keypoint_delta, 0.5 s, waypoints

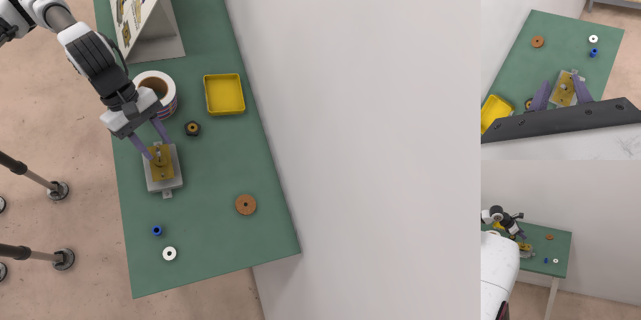R -93 646 270, 47 77 -43, -67 0 -74, 44. Camera 805, 14 92 35, 99 -15 0

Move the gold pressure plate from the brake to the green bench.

R499580500500501500500501500
